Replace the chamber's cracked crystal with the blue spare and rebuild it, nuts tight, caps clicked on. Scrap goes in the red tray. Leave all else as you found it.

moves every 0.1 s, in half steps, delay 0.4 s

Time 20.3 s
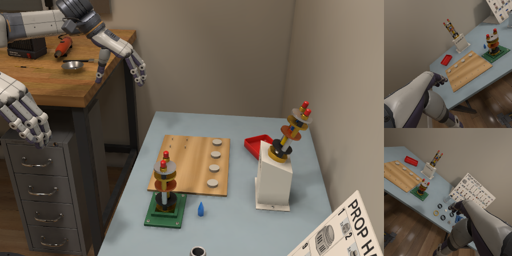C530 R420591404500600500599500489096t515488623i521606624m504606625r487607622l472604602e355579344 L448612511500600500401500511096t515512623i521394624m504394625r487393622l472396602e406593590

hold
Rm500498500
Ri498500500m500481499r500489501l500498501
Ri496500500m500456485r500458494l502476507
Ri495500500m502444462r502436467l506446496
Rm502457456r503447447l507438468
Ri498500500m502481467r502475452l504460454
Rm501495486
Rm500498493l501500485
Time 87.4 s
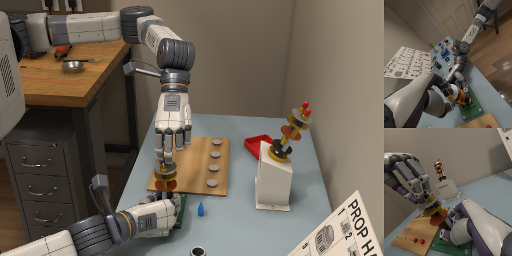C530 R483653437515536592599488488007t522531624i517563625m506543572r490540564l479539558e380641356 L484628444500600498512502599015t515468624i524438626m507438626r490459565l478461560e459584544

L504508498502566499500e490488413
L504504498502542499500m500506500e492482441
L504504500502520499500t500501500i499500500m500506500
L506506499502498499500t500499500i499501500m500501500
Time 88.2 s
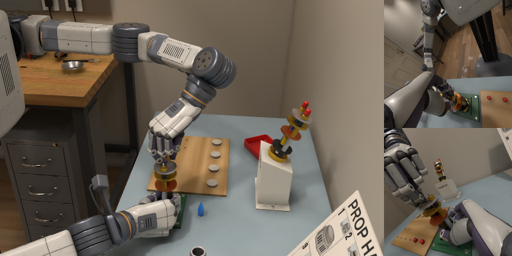C530 R483653437515536592599488488007t522531624i517563625m506543572r490540564l479539558e380640356 L483628443498600498587502549009t515467625i523442626m507444626r490459566l478461560e458587514

L504504500500410500500i499507498r500500497l501499497e504490606
L503504501498400501500t501490497
L503504501498400501500r500500497e493460587
L504504500498402501500r499500497l500500498
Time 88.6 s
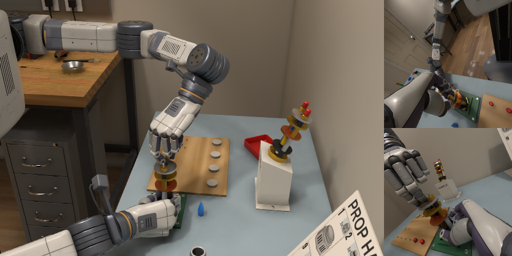C530 R483653437515536592599488488007t522531624i517563625m506543572r490540564l479539558e379640356 L484629443500600499564501577005t515464624i524443626m506444625r490459563l479461557e460588528

L504504498500410500500
L504504498500418500500r500499497l500500498
L504504498500420500500
L502504499498418501500e495464491
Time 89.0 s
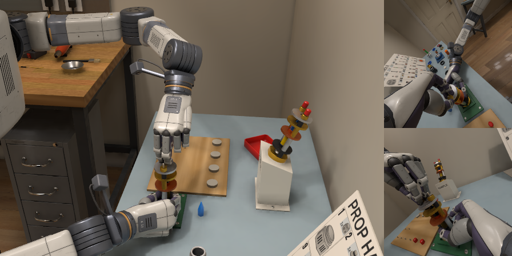C530 R483653437515536592599488488007t522531624i517563625m506543572r490540564l479539558e380640356 L483629443500600498502502600005t514464624i524444625m506444625r490459560l479460554e459581545

L502504499500416500500r499499499l500499499e505510479
L504504498498408501500
L504504498500400500500
L503504496500396500500r500499499l500499499
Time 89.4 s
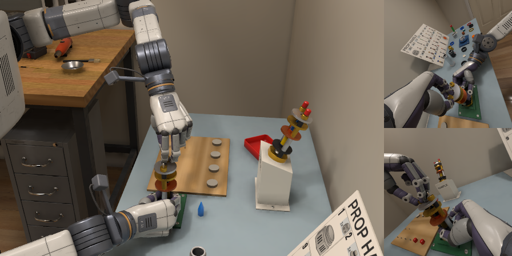C530 R483653437515536592599488488007t522531624i517563625m506543572r490540564l479539558e380640356 L483629443502600499448502586005t514464624i524444625m506444625r490459557l479460552e457569546

L504504495501394502500
L504504495501394502500
L504504495501398502500e491500399
L504504495500408500500
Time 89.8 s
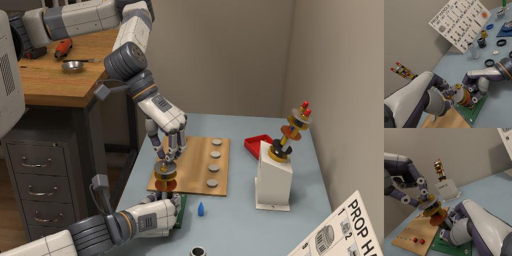C530 R483653437515536592599488488007t522531624i517563625m506543572r490540564l479539558e380640356 L483629443502600499407503537005t514464624i524444625m506444625r490458556l478459551e459570536

L505504497500422500500t504489496e492530428
L504504498501442502500
L504504498502460504500
L504504498501478502500
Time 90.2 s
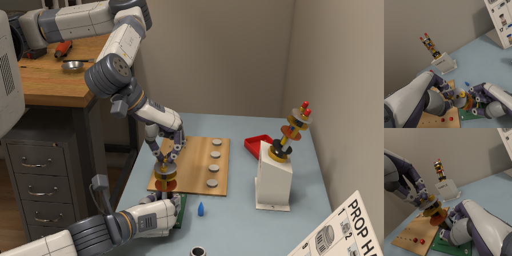C530 R483653437515536592599488488007t522531624i517563625m506543572r490540564l479539558e380640356 L483629443503600500405503469005t514464624i524444625m506444625r490457556l478459551e457570518

hold
L504504498
hold
hold
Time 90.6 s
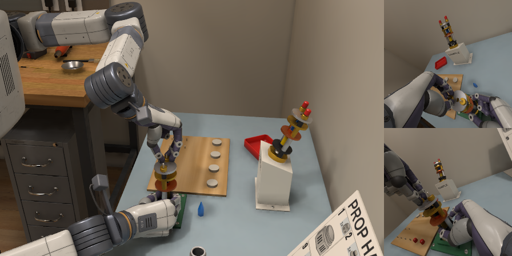C530 R483653437515536592599488488007t522530624i517563625m506543572r490540564l479539558e380640356 L483629443502600502419503442005t515464624i524444625m506444625r490457556l478459551e456575510

hold
L505504497499502503500t501493498i499504498m500503498
L505502497499508503500t500498500i500501500m500501500
L504500498500520500500t500502500i500498500m500499500
L504498500500538500500t500504500i500496500m500497500
L504500500500560500500m500497500
L505498502501580502500
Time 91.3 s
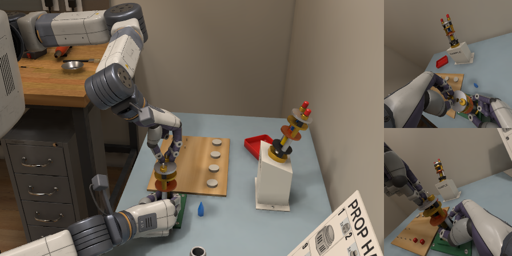C530 R483653437515536592599488488007t522531624i517563625m506543572r490540564l479539558e380640356 L483629443502600501419502442005t515464624i524444625m506444625r490457556l478459551e456575510

L503500501501596502500t500499500e510494591
L504502503500606500500i500499500m500498500
L504504503498612501500t501500500i500498500r500503503l501502503
L505504502498612501500r500502506l501502505e499516595
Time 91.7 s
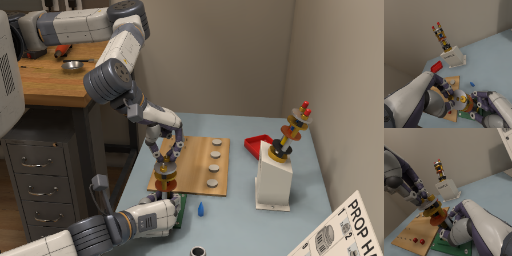C530 R483653437515536592599488488007t522530624i517563625m506543572r490540564l479539558e380640356 L483628443502600501405502470012t514468624i524440625m506440625r490457556l478459551e458573520

L505502502498604501500m500499500r500501505l500501504
L505502502500598500500t500501501r500500503l500501502e494508555
L507504501499594503500r500500502l500500502
L508502498499588503500r500500502
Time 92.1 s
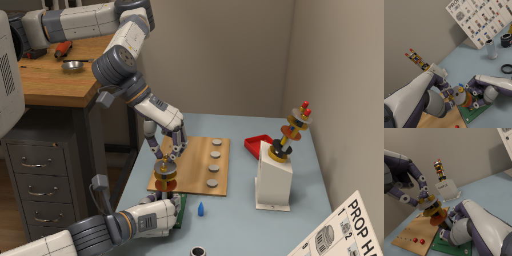C530 R483653437515536592599488488007t522531624i517563625m506543572r490540564l479539558e380640356 L483628443502600500409502541014t515467624i524439625m506439626r490459557l479460552e459575539

L508504498499586503500r500500502
L506504499500588500500r500500502l501500502e505542484
L506504499500590500500r500500502
L506502499500596500500r500500502e508534444
